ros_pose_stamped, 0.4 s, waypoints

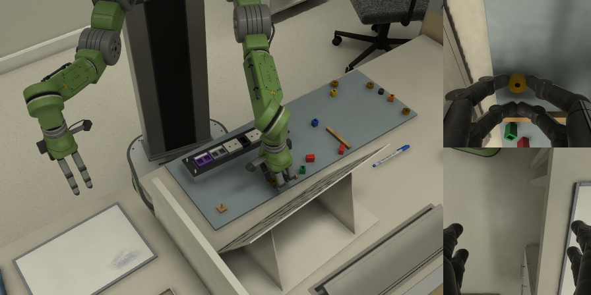R 407 -428 92, 0 0 -100, 97 25 0, 126, tips 18 -74 147, 18 74 147, -18 74 147, -18 -74 147. L 603 94 29, -2 14 -99, -98 -18 0, 17, tips 18 17 146, 18 -16 146, -18 -6 142, -18 7 142. Base. Camera 1370 -361 1129, -63 24 -74, 37 93 -2
right_pose: {position: {x: 0.4073, y: -0.4283, z: 0.0916}, orientation: {x: 0.611, y: 0.792, z: 0.001, w: 0.000}}
right_gripper: {position: 0.1261}
right_thumb: {thumb_x: 0.0184, thumb_y: -0.0738, thumb_z: 0.1467}
right_index: {index_x: 0.0184, index_y: 0.0737, index_z: 0.1467}
right_middle: {middle_x: -0.0184, middle_y: 0.0737, middle_z: 0.1467}
right_ring: {ring_x: -0.0184, ring_y: -0.0737, ring_z: 0.1467}
left_pose: {position: {x: 0.6027, y: 0.0942, z: 0.0291}, orientation: {x: -0.765, y: 0.640, z: 0.055, w: 0.046}}
left_gripper: {position: 0.0168}
left_thumb: {thumb_x: 0.0182, thumb_y: 0.0166, thumb_z: 0.1464}
left_index: {index_x: 0.0184, index_y: -0.0162, index_z: 0.1464}
left_middle: {middle_x: -0.0184, middle_y: -0.0059, middle_z: 0.1425}
left_ring: {ring_x: -0.0184, ring_y: 0.0066, ring_z: 0.1424}
base: {forward: 0.0000, left: 0.0000, turn_left: 0.000}

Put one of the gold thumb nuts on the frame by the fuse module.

right_pose: {position: {x: 0.4072, y: -0.4283, z: 0.0918}, orientation: {x: 0.611, y: 0.792, z: 0.001, w: 0.001}}
right_index: {index_x: 0.0184, index_y: 0.0736, index_z: 0.1467}
right_middle: {middle_x: -0.0184, middle_y: 0.0736, middle_z: 0.1467}
right_ring: {ring_x: -0.0184, ring_y: -0.0736, ring_z: 0.1467}
left_pose: {position: {x: 0.5699, y: 0.1161, z: 0.0789}, orientation: {x: -0.794, y: 0.604, z: 0.056, w: 0.045}}
left_gripper: {position: 0.0020}
left_thumb: {thumb_x: 0.0182, thumb_y: 0.0053, thumb_z: 0.1423}
left_index: {index_x: 0.0184, index_y: 0.0005, index_z: 0.1401}
left_middle: {middle_x: -0.0184, middle_y: -0.0012, middle_z: 0.1406}
left_ring: {ring_x: -0.0184, ring_y: 0.0022, ring_z: 0.1404}
base: {forward: 0.0000, left: -0.0001, turn_left: 0.000}
